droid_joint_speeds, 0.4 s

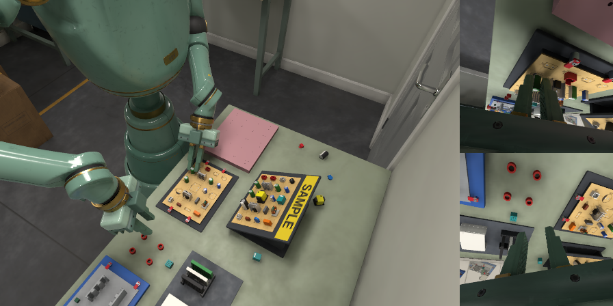R joints 15 79 -53 114 67 -46 24, 335 -377 923, 30 17 -94, -50 87 0, 26. L joints 6 -3 -49 82 39 -59 -20, 293 -140 835, 16 -63 -76, 97 24 0, 11. Torso joints 472. Base. Camera 650 -555 1585, -30 54 -79, 86 51 1

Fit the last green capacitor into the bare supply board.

[0.00, 0.00, 0.00, 0.00, 0.00, 0.00, 0.00, 0.76, 0.01, 0.00, 0.00, -0.01, 0.00, 0.01, -0.01, 0.92, 0.000, 0.000, 0.000, 0.000]
